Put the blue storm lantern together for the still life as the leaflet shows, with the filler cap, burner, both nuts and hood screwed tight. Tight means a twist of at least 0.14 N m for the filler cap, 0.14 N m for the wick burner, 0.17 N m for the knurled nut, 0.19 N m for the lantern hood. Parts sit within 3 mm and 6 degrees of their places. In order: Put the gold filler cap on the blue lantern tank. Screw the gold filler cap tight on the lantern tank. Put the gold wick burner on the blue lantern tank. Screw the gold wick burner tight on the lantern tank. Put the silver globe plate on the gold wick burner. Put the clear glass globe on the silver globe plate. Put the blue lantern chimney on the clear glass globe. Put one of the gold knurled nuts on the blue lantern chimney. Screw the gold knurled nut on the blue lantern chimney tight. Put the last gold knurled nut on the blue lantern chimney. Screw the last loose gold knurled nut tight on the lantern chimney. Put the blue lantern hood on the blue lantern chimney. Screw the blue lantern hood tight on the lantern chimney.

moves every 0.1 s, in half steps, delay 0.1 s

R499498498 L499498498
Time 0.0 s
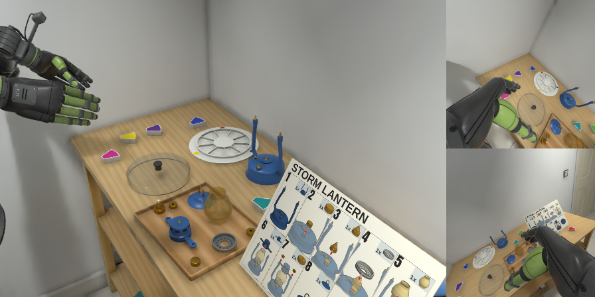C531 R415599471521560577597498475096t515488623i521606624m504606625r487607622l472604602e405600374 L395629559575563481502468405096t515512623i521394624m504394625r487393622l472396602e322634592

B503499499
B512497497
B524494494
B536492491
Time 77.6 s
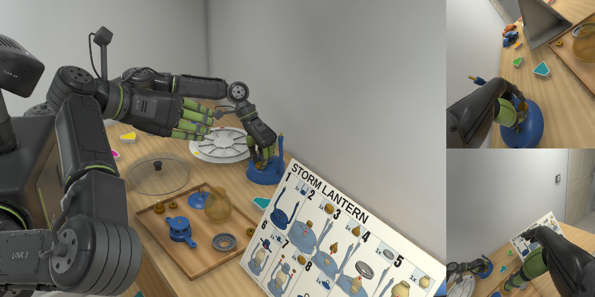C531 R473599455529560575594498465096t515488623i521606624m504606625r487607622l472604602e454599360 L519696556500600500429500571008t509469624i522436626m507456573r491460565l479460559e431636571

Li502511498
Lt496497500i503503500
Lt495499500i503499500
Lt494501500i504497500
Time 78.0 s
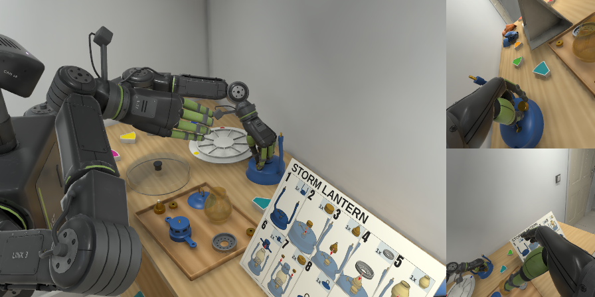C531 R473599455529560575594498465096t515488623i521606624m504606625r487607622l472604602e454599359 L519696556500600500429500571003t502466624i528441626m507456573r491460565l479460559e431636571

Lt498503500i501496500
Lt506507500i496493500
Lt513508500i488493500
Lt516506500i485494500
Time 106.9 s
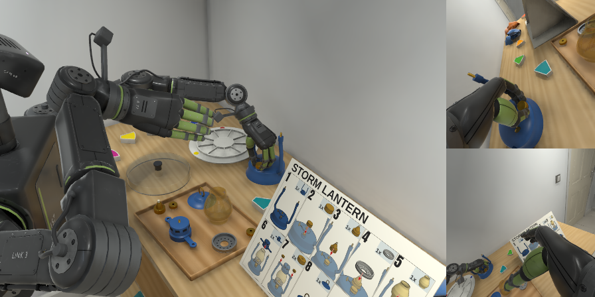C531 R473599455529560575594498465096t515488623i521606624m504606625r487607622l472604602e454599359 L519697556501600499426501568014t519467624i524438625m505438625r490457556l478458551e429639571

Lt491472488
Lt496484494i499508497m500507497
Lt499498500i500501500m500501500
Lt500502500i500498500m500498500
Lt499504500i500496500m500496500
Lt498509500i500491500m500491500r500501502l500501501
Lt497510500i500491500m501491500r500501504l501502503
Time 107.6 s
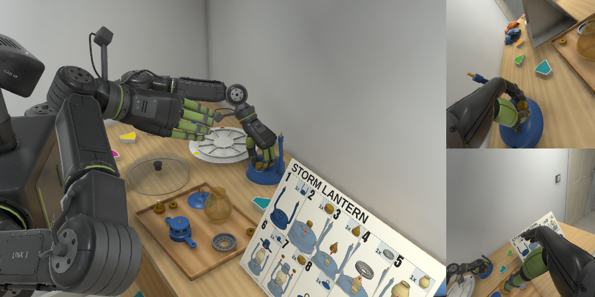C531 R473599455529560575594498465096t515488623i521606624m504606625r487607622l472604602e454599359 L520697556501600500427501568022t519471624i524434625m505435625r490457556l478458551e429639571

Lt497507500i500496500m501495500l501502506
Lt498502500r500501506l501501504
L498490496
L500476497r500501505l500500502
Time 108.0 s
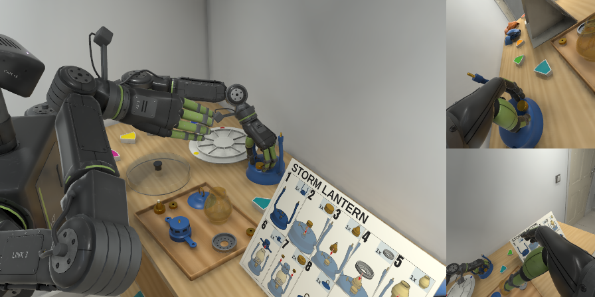C531 R473599455529560575594498465096t515488623i521606624m504606625r487607622l472604602e454599359 L519697556501600499427501568036t516479624i524428625m506428625r490459562l479460556e429639571

L500464497t499500500r500500502
L496458495502500501500r500500502l500500502
L496450495l500500502
L498438499
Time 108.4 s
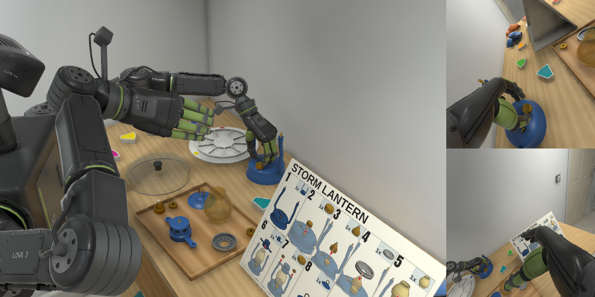C531 R473599455529560575594498465096t515488623i521606624m504606625r487607622l472604602e454599359 L519690555500600500427500568036t515478624i524428625m506428625r490460565l479461558e429636572

L494430498500502500500
L486422492500506500500e493466502
L468434483500516500500
L447470474500528500500
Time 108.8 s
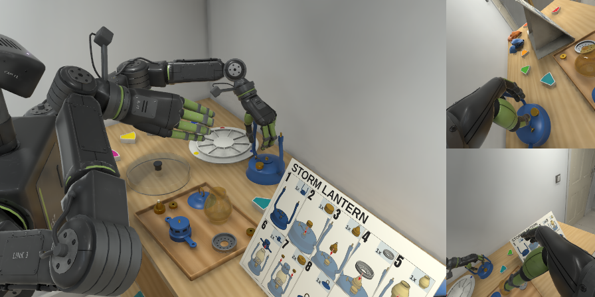C531 R473600455529560575594498465096t515488623i521606624m504606625r487607622l472604602e454599359 L516674554500600500431500572035t515478624i524428625m506428625r490460566l478461559e427629573

L433500466499536502500
L432512463499538502500
L434514462500538500500
L435514460500538500500
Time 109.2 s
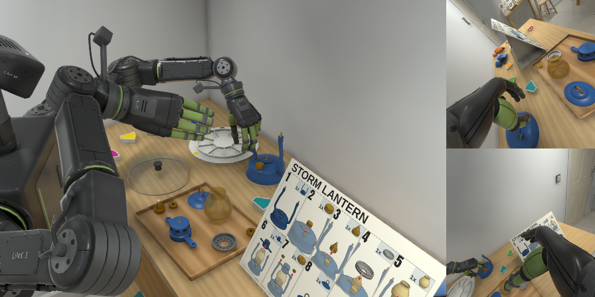C531 R473599455529560575594498465096t515488623i521606624m504606625r487607622l472604602e454599359 L504675548500600500450500587035t515478624i524428625m506428625r490460566l478461559e421631576

L434514462499538502500
L434514465499538502500e478502509
L434514465500538500500
L432514461500538500500
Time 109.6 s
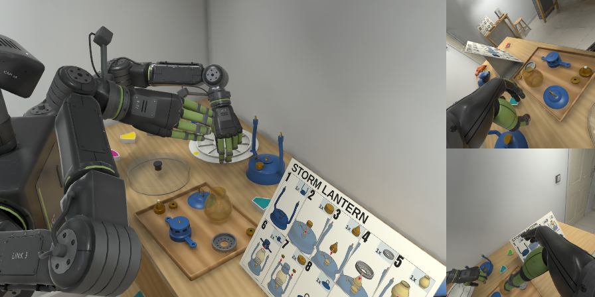C531 R473599455529560575594498465096t515488623i521606624m504606625r487607622l472604602e454599359 L488679539501600500481500598035t515478624i524428625m506428625r490460566l478461559e414632580

L432516458499538502500
L432516461499538502500
L434516462500536500500
L432516463502536501500
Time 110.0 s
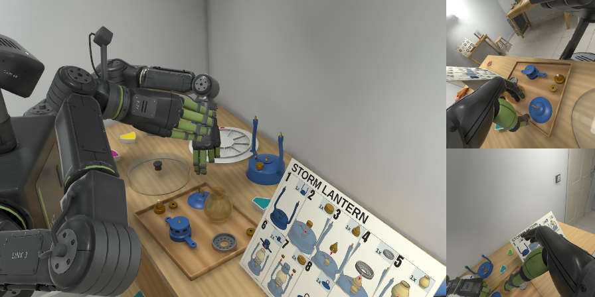C531 R473599455529560575594498465096t515488623i521606624m504606625r487607622l472604602e454599359 L473683531501600500509500600035t515478624i524428625m506428625r490460566l478461559e409634581

L433514466500536503500
L437512467499534502500
L442510468500532500500e495496504
L451508472500528500500
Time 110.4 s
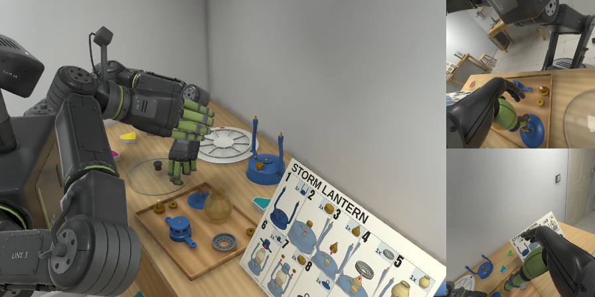C531 R473599455529560575594498465096t515488623i521606624m504606625r487607622l472604602e454599359 L461686525500600500532500595035t515478624i524428625m506428625r490460566l478461559e408635582

L457506474499524502500
L461508475499522502500
L464508478500520500500
L468506483500518500500
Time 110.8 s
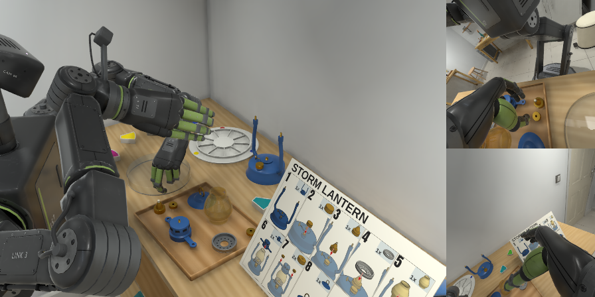C531 R473599455529560575594498465096t515488623i521606624m504606625r487607622l472604602e454599359 L451688519500600500550500587035t515478624i524428625m506428625r490460566l478461559e407635582

L473504487500514500500
L477504490500512500500
L484502495500508500500
hold
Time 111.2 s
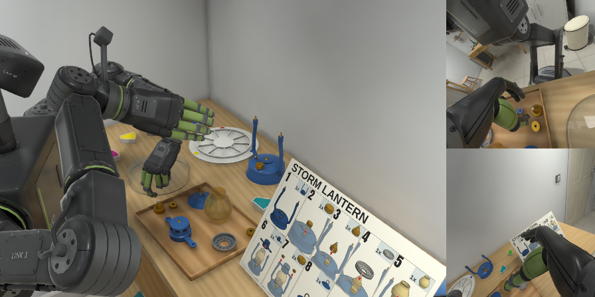C531 R473599455529560575594498465096t515488623i521606624m504606625r487607622l472604602e454599359 L447690517500600500558500582035t515478624i524428625m506428625r490460566l478461559e407635582

hold
L500498497
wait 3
L496516502500506500500t500505500i500494500m500495500
L495534504500510500500
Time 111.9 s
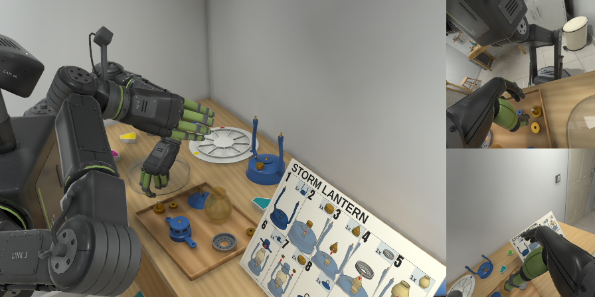C531 R473599455529560575594498465096t515488623i521606624m504606625r487607622l472604602e454599359 L446690517500600500558500581036t515478624i524428625m506428625r490460566l478461559e407636582

L495538504500510500500i500496500
L496534502500508500500t500502500
L496528502
L496524502
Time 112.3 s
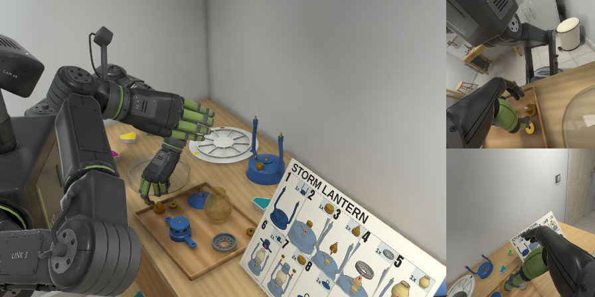C531 R473599455529560575594498465096t515488623i521606624m504606625r487607622l472604602e454599359 L446698518500600500563500577045t515483624i524423625m506423625r490460566l478461559e408638581

L497514500
hold
hold
hold
L498502499
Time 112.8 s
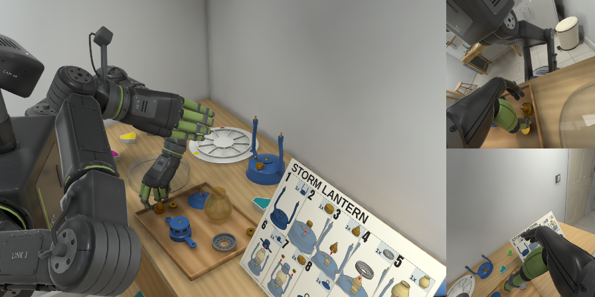C531 R473599455529560575594498465096t515488623i521606624m504606625r487607622l472604602e454599359 L445701519500600500564500577046t515483624i524423625m506423625r490460566l478461559e408639581

L500506500
L500510500
L500510497
L498510496
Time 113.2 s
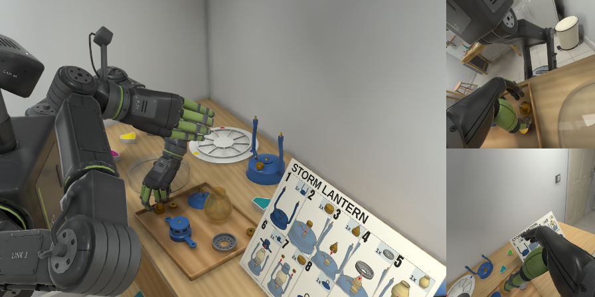C531 R473599455529560575594498465096t515488623i521606624m504606625r487607622l472604602e454599359 L445703519500600500564500577046t515483624i524423625m506423625r490460566l478461559e408639581

L498508496
L498508499
L498508499
L498508499
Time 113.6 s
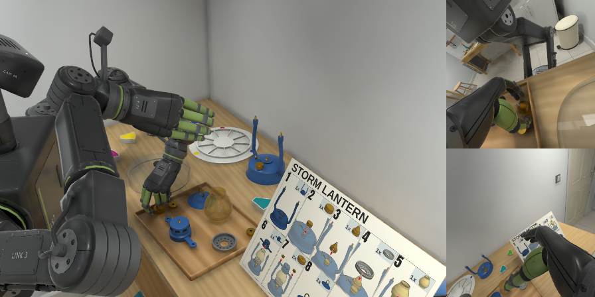C531 R473599455529560575594498465096t515488623i521606624m504606625r487607622l472604602e454599359 L445706519500600500564500577046t515483624i524423625m506423625r490460566l478461560e409640581

L498506499
L498504499
hold
hold
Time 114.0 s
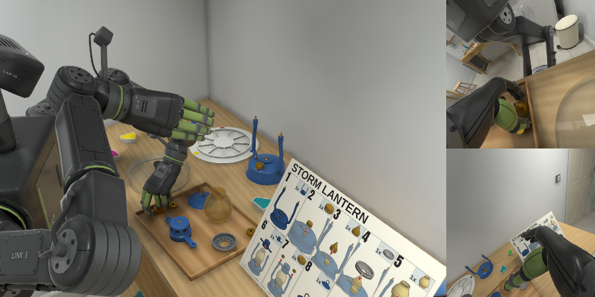C531 R473599455529560575594498465096t515488623i521606624m504606625r487607622l472604602e454599359 L445707519500600500564500577046t515483624i524423625m506423625r490460566l478461559e409640581

L498498499t500497500i500502500m500502500
Lt500495500i500505500m500505500
Lt500495500i500505500
Lt500496500i500505500m500505500
Lt500496500i500505500m500505500
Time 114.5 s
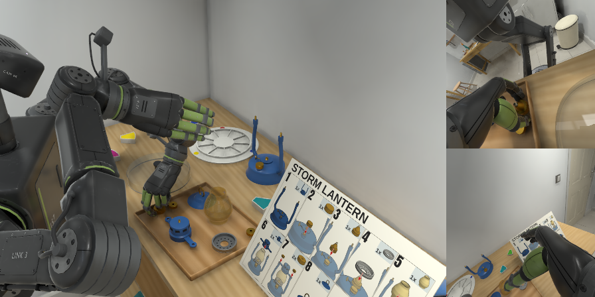C531 R473599455529560575594498465096t515488623i521606624m504606625r487607622l472604602e454599359 L445707519500600500564500577037t515479624i524428625m506427625r490460566l478461559e409641581

Lt500496500i500505500m500505500
Lt500496500i500505500m500505500
Lt500501500i500505500m501500500
Lt500501500i500505500m500499500
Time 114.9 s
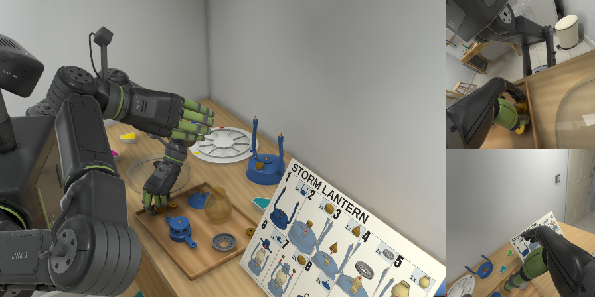C531 R473599455529560575594498465096t515488623i521606624m504606625r487607622l472604602e454599359 L445707519500600500564500577028t515476625i524434625m506432626r490460566l478461559e409641581

Li500503500
Lt501492499i499502499m499504499
Lt501486497i499503498m500507498r500500497l500500497
Ll501500497
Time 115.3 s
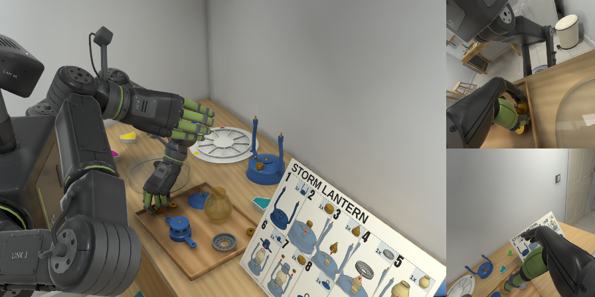C531 R473599455529560575594498465096t515488623i521606624m504606625r487607622l472604602e454599359 L445707519500600500564500577026t515475624i523436625m506432625r490460565l478461559e409641581

Lt501487497i499505499m500506498r500500497
L498488499t501486496i499507498m499508497r500500497l501499498
L498476499t501485496l500500498
L498468499m500509497r500500497l500500498
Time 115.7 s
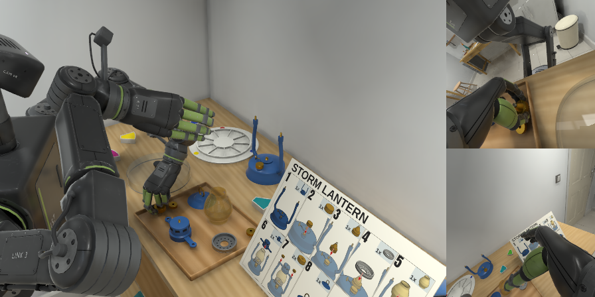C531 R473599455529560575594498465096t515488623i521606624m504606625r487607622l472604602e454599359 L446706519500600500564500577024t516473624i523437625m506433625r491460562l479460556e409640581

L498466499r499500497l500500498e499482502
L500464497l500499498e499482502
L500462497r500499497l500499498
L500466497
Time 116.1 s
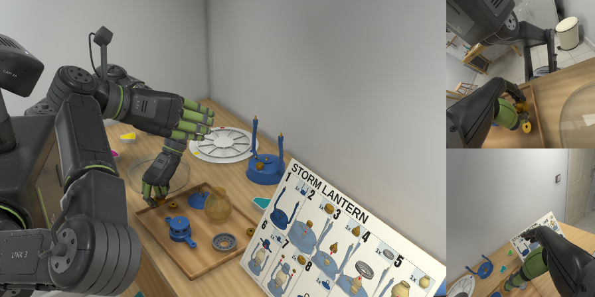C531 R473599455529560575594498465096t515488623i521606624m504606625r487607622l472604602e454599359 L446699519500600500564500577023t516473624i523437625m506433625r490460559l478460553e408637581

L500470497
L498478499t500486497i499506499r499499499l500499499
hold
hold
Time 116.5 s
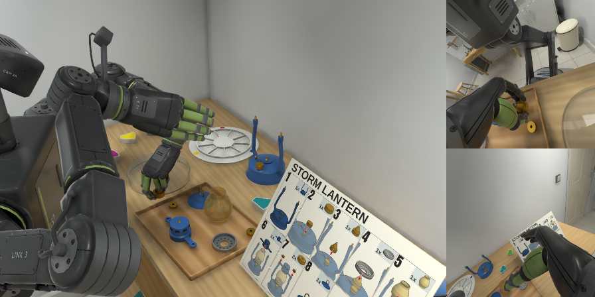C531 R473599455529560575594498465096t515488623i521606624m504606625r487607622l472604602e454599359 L446694519500600500564500577024t515473624i523437625m506433625r490458557l478459552e408636582

Lt500485496r500498499l500500499
hold
hold
L498474499
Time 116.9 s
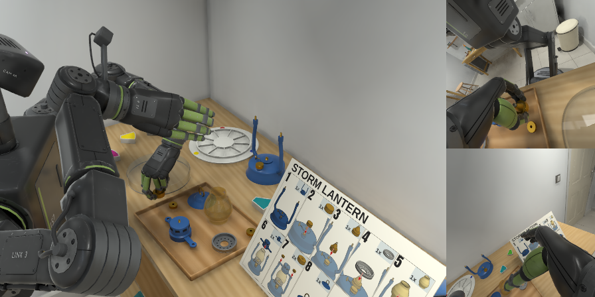C531 R473599455529560575594498465096t515488623i521606624m504606625r487607622l472604602e454599359 L446694519500600500564500577024t515473624i523437625m506433625r490457556l478458551e408636582

L498446499
L497426498
L498412496
L504400501502494501500t502484496
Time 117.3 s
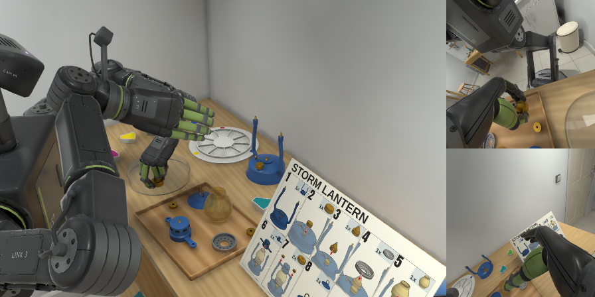C531 R473599455529560575594498465096t515488623i521606624m504606625r487607622l472604602e454599359 L446679519500600500564500577023t514473624i523437625m506433625r490457556l478458551e407633582

L511396506502486501500t502482495i499507498m499510497
L516418509500476500500t502480494i499508497m499511496
L521448511500466500500t502479493i499509497
L525468514500462500500t501482495i499507498m500510497
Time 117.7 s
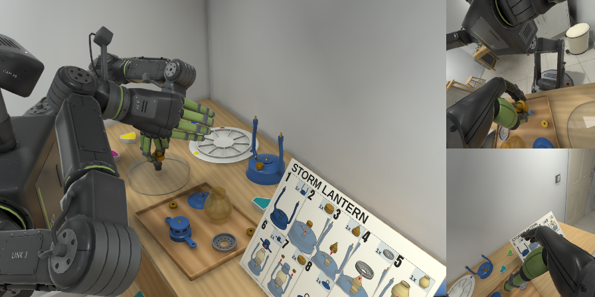C531 R473599455529560575594498465096t515488623i521606624m504606625r487607622l472604602e454599359 L449663521500600500553500585023t515473624i523437625m506433625r490457556l478458551e407630582

L525478514500462500500t501486496i499505498m500508497
L525488514500462500500m500509497
L524492511500462500500
L526494512500462500500
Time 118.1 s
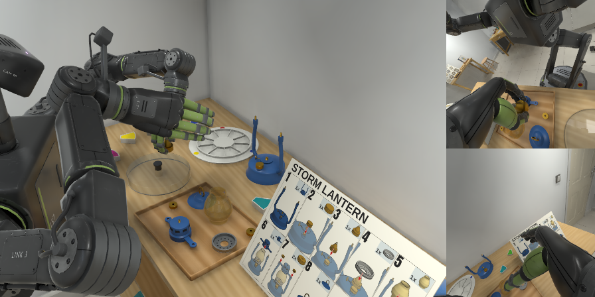C531 R473599455529560575594498465096t515488623i521606624m504606625r487607622l472604602e454599359 L455659524500600499523501597023t515473624i523437625m506433625r490457556l478458551e403630583

L525496514501462498500
L523496515501462498500
L522496514500462500500
L523496513500462500500
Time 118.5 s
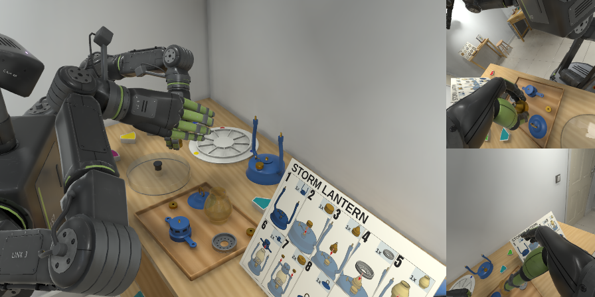C531 R473599455529560575594498465096t515488623i521606624m504606625r487607622l472604602e454599359 L460659528500600500497500600023t515473624i523437625m506433625r490457556l478458551e400630584

L523498513501462498500
L525496514501462498500
L526496512500464500500
L526498512500464500500
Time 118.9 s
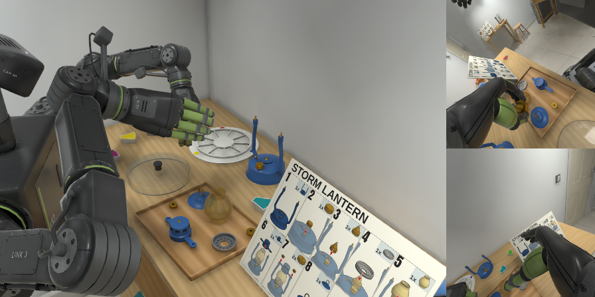C531 R473599455529560575594498465096t515488623i521606624m504606625r487607622l472604602e454599359 L466658531500600500469500595023t515473624i523437625m506433625r490457556l478458551e397630584

L526500512501462498500
L525498514501462498500
L525498514500462500500
L525498514500464500500
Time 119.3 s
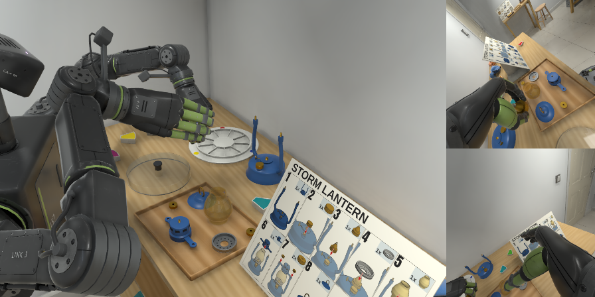C531 R473599455529560575594498465096t515488623i521606624m504606625r487607622l472604602e454599359 L472659534499600500444500583023t515473624i523437625m506433625r490457556l478458551e395631584

L526496515501462498500e496494499
L526498515501462498500e497492498
L526498512501464498500
L526498509501464498500
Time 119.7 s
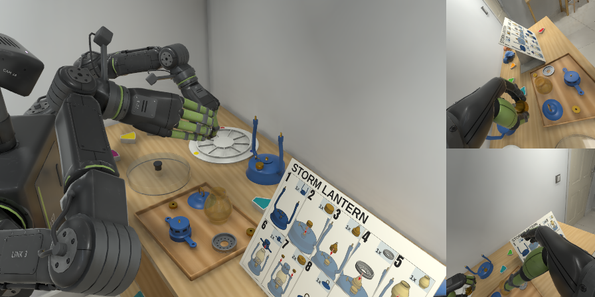C531 R473600455529560575594498465096t515488623i521606624m504606625r487607622l472604602e454599359 L478659538500600500422500563023t515473624i523437625m506433625r490457556l478458551e395630584

L526496509500462500500t500484496i499506499m500510496
L526498512500462500500t500486496i499505499m500509496
L525498514501462498500
L522496514501464498500
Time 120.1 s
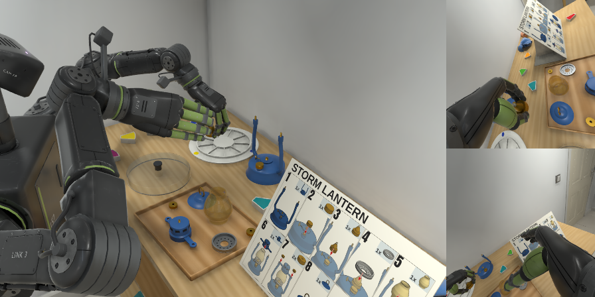C531 R473599455529560575594498465096t515488623i521606624m504606625r487607622l472604602e454599359 L484659541500600499408500539023t515473624i523437625m506433625r490457556l478458551e397629584

L522496514500464500500
L525498514500462500500
L524498511503464500500
L515498507503478500500
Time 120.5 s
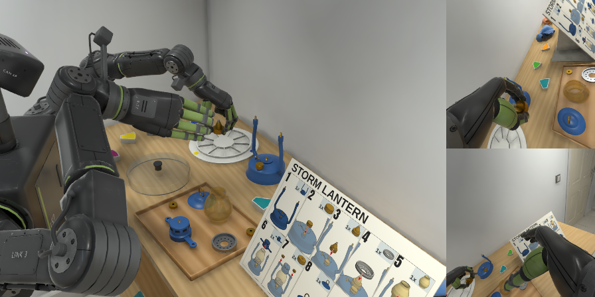C531 R473599455529560575594498465096t515488623i521606624m504606625r487607622l472604602e454599359 L490659545500600500400500508023t515473624i523437625m506433625r490457556l478458551e401628583

hold
hold
hold
hold
L510498503500484500500
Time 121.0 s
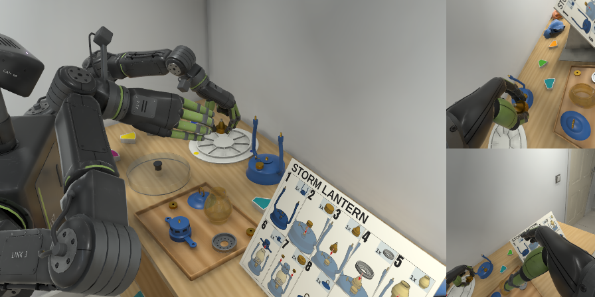C531 R473599455529560575594498465096t515488623i521606624m504606625r487607622l472604602e454599359 L491659546500600500400500505023t515473624i523437625m506433625r490457556l478458551e402628583

L523498510500468500500
L526498512500462500500e526486492
L526496512500462500500
L526494512501462498500
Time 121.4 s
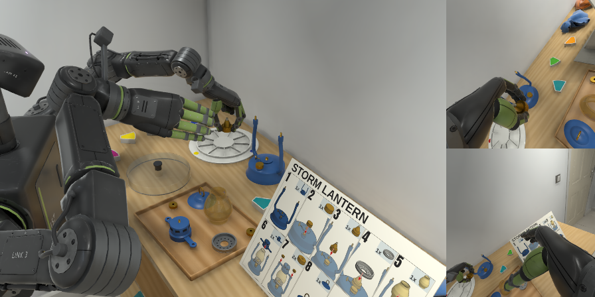C531 R473600455529560575594498465096t515488623i521606624m504606625r487607622l472604602e454599359 L496659548500600500402500483023t515473624i523437625m506433625r490457556l478458551e406627582

L526496512501462498500
L526498512500464500500
L526498512500464500500
L523498513503462500500
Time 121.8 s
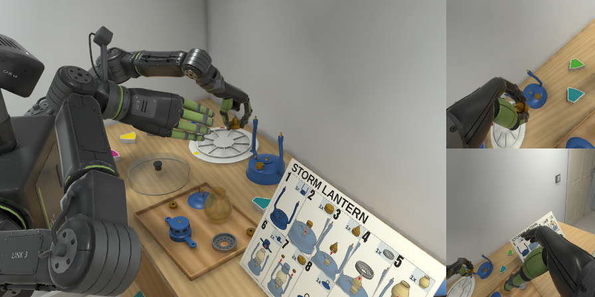C531 R473599455529560575594498465096t515488623i521606624m504606625r487607622l472604602e454599359 L502659551500600499410500456023t515473624i523437625m506433625r490457556l478458551e414625579

L523496513503462500500
L523496513500462500500
L525496514500462500500
L523496513500464500500
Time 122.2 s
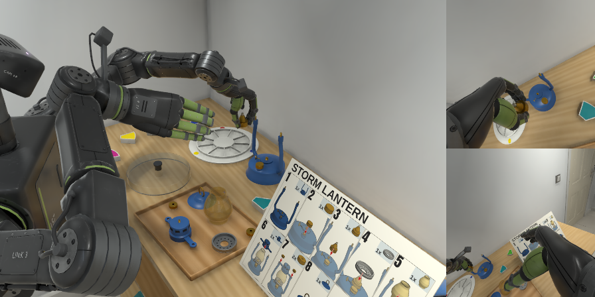C531 R473599455529560575594498465096t515488623i521606624m504606625r487607622l472604602e454599359 L508659555500600499427500432023t515473624i523437625m506433625r490457556l478458551e422623575

L524496511501464498500e541486473
L524498511501462498500
L523498513502462501500
L525498514502462501500
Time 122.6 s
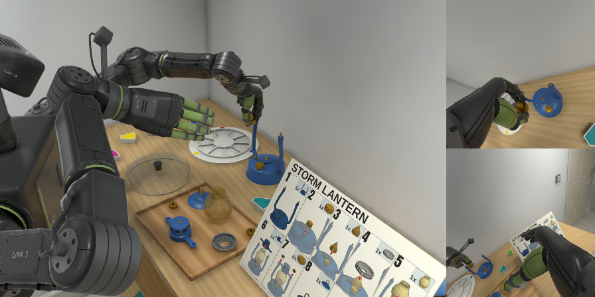C531 R473599455529560575594498465096t515488623i521606624m504606625r487607622l472604602e454599359 L514659558500600500449500414023t515473624i523437625m506433625r490457556l478458551e430621570

L525496514501464498500
L525496514501464498500
L525496514500462500500
L526496512500464500500t500485496i500506499m500510497
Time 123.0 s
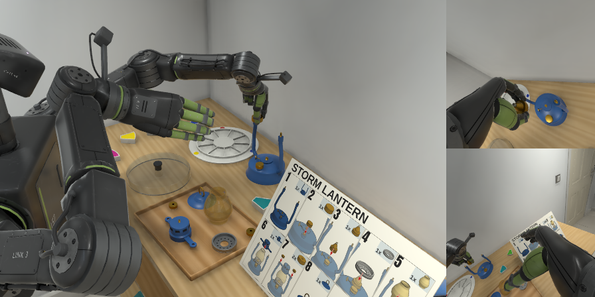C531 R473599455529560575594498465096t515488623i521606624m504606625r487607622l472604602e454599359 L520659562500600500479499402023t515473624i523437625m506433625r490457556l478458551e442621560

L524498511501464498500t500486497i500505499m500509497
L521508511503468500500
L517524511502474501500
L510546507500484500500
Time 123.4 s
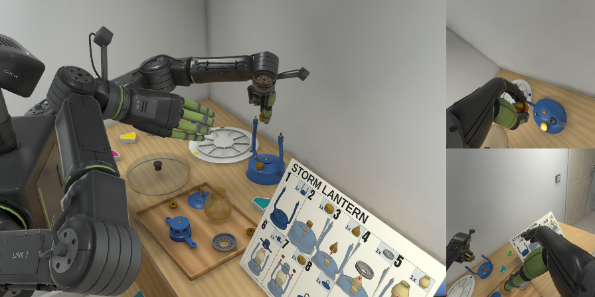C531 R473599455529560575594498465096t515488623i521606624m504606625r487607622l472604602e454599359 L525661564500600500501500400023t514473624i524437625m506433625r490457556l478458551e449621552

L502560504t501486496e504526498
L497562500e498524506
L497554498t501485495i499505498m500510496
L497546498t501486496
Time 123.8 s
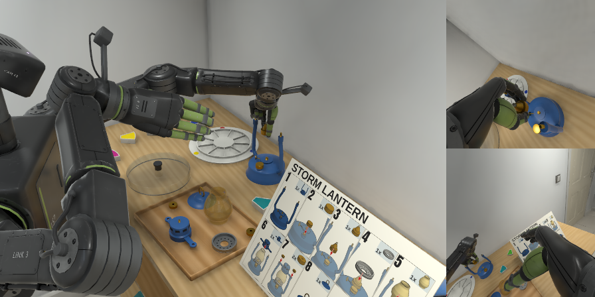C531 R473599455529560575594498465096t515488623i521606624m504606625r487607622l472604602e454599359 L526674565500600500506500400023t514473624i524437625m506433625r490457556l478458551e451626550

L498540499m500509497
L498534499
L497526498
L497512498
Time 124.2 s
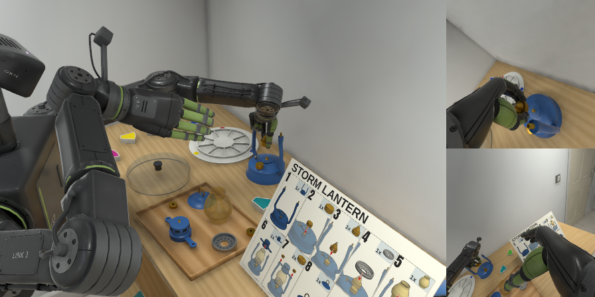C531 R473599455529560575594498465096t515488623i521606624m504606625r487607622l472604602e454599359 L526683565500600500505500400023t514473624i524438625m506433625r490457556l478458551e451631550

hold
hold
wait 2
L498514499
L498530499
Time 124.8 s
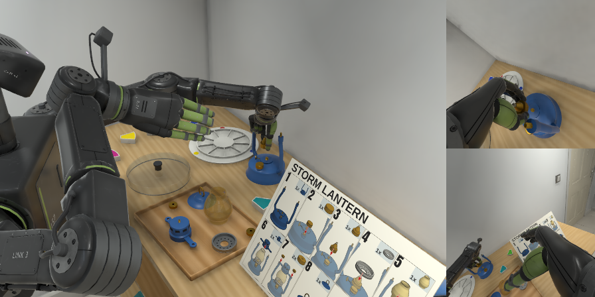C531 R473599455529560575594498465096t515488623i521606624m504606625r487607622l472604602e454599359 L526684565500600500505500400023t514473624i524438625m506433625r490457556l478458551e451632550

L498532499
L499524502
L497518500
L497514498
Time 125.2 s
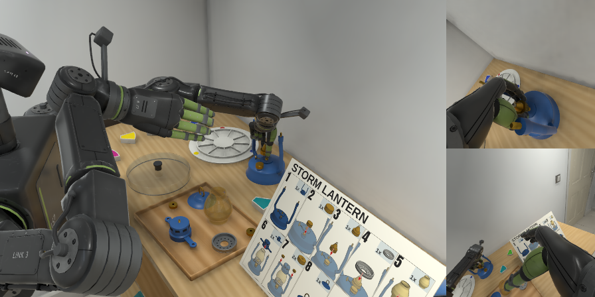C531 R473599455529560575594498465096t515488623i521606624m504606625r487607622l472604602e454599359 L526691565500600500505500400023t514473624i524438625m506433625r490457556l478458551e451635550

L498506499
hold
Lt502486497
hold
